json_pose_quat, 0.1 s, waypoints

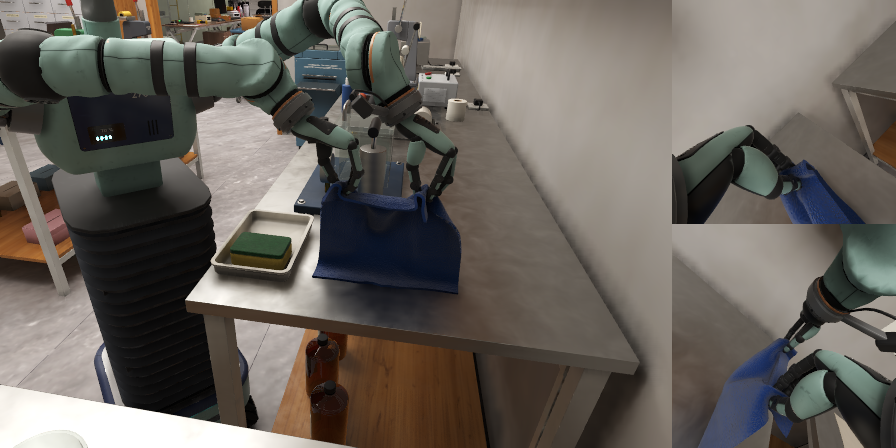R 607 207 166, 13 12 -98, 82 54 18, 2, tips 13 32 104, 18 47 105, 3 48 106. L 701 293 168, 9 -9 -99, -75 -66 0, 2, tips 12 -27 105, 17 -42 106, 3 -42 105. Camera 1082 -151 427, -71 52 -48, 58 82 3
{"right": {"position": [0.607, 0.207, 0.166], "rotation": [0.029, 0.473, 0.876, 0.086], "gripper": 0.002, "thumb": [0.013, 0.032, 0.104], "index": [0.018, 0.047, 0.105], "middle": [0.003, 0.048, 0.106]}, "left": {"position": [0.701, 0.293, 0.168], "rotation": [0.024, 0.909, -0.413, 0.058], "gripper": 0.002, "thumb": [0.012, -0.027, 0.105], "index": [0.017, -0.042, 0.106], "middle": [0.003, -0.042, 0.105]}}

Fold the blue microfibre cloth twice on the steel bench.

{"right": {"position": [0.577, 0.240, 0.131], "rotation": [0.013, 0.475, 0.878, 0.056], "gripper": 0.000, "thumb": [0.014, 0.040, 0.101], "index": [0.017, 0.040, 0.102], "middle": [0.003, 0.044, 0.104]}, "left": {"position": [0.670, 0.325, 0.131], "rotation": [0.015, 0.910, -0.414, 0.029], "gripper": 0.000, "thumb": [0.014, -0.043, 0.100], "index": [0.016, -0.034, 0.103], "middle": [0.004, -0.039, 0.104]}}
